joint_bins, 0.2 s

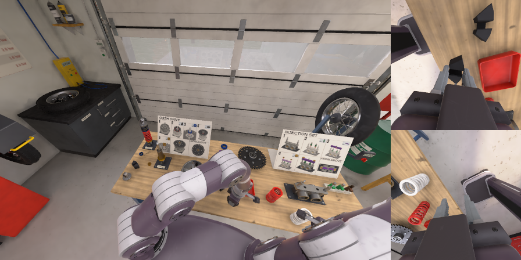R joints 59 14 32 121 0 13 47, 197 -421 180, 0 1 -100, -96 29 0, 40. L joints -52 47 29 81 0 24 115, 320 -139 77, 0 0 -100, 90 -44 0, 34. Torso joints 780. Base. Camera 22 14 880, 71 15 -69, 21 -98 0

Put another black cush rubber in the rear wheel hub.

128 128 128 128 128 128 128 109 136 112 132 142 130 125 91 58 128 128 128 128
